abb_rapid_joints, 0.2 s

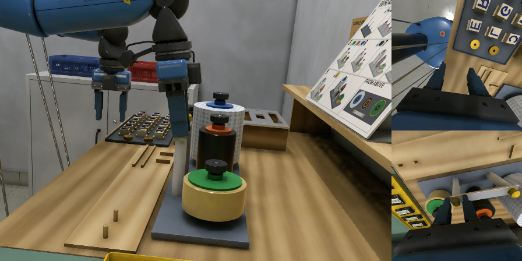R joints -2 -1 102 0 -90 2, 467 -205 144, 18 0 -98, 1 100 0, 29. L joints -34 -24 111 0 -87 -51, 247 105 83, -1 1 -100, 99 10 -1, 52. Torso joints 843. Base. Camera 525 -860 303, -5 97 -24, 99 7 8
T_ROB_R: MoveAbsJ [-1.9,-1.4,101.8,-0.5,-90.0,2.2], vmax, fine, tool0;
T_ROB_R: g_MoveTo 28.9;
T_ROB_L: MoveAbsJ [-33.5,-24.0,110.9,-0.1,-87.4,-50.7], vmax, fine, tool0;
T_ROB_L: g_MoveTo 52.2;
Set_torso [843.2];
Set_base [0.0,0.0,0.0];

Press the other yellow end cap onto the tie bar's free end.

T_ROB_R: MoveAbsJ [-1.8,-1.4,101.7,-0.3,-90.0,2.1], vmax, fine, tool0;
T_ROB_R: g_MoveTo 34.2;
T_ROB_L: MoveAbsJ [-33.6,-23.9,110.8,-0.1,-87.4,-50.7], vmax, fine, tool0;
Set_base [-0.1,-0.1,0.0];
